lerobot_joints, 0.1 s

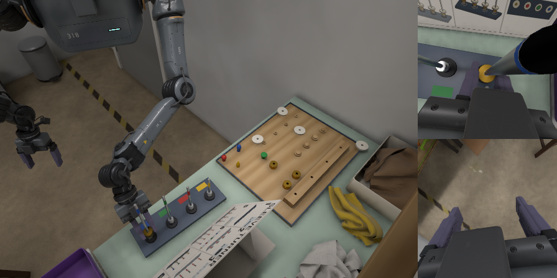R joints 56 72 -93 134 -62 -45 152, 303 -301 831, 25 -5 -97, -18 -98 0, 94. L joints 39 2 -59 63 17 -74 61, 650 41 817, 58 25 -78, 39 -92 0, 29. Torso joints 433. Base. Camera 996 168 1632, -62 14 -77, 25 97 -2
{"right_j1.pos": 56.1, "right_j2.pos": 71.7, "right_j3.pos": -93.0, "right_j4.pos": 133.7, "right_j5.pos": -61.7, "right_j6.pos": -44.7, "right_j7.pos": 151.5, "right_grip.pos": 100, "left_j1.pos": 39.0, "left_j2.pos": 2.0, "left_j3.pos": -58.7, "left_j4.pos": 63.0, "left_j5.pos": 16.8, "left_j6.pos": -74.1, "left_j7.pos": 60.8, "left_grip.pos": 31, "t1.pos": 433.1, "forward.pos": 0.0, "left.pos": 0.0, "turn_left.pos": 0.0}

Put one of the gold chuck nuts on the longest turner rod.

{"right_j1.pos": 56.1, "right_j2.pos": 71.8, "right_j3.pos": -93.0, "right_j4.pos": 133.7, "right_j5.pos": -61.7, "right_j6.pos": -44.7, "right_j7.pos": 151.5, "right_grip.pos": 100, "left_j1.pos": 38.7, "left_j2.pos": 1.8, "left_j3.pos": -59.0, "left_j4.pos": 62.9, "left_j5.pos": 17.0, "left_j6.pos": -74.1, "left_j7.pos": 60.9, "left_grip.pos": 47, "t1.pos": 433.1, "forward.pos": 0.0, "left.pos": 0.0, "turn_left.pos": 0.0}
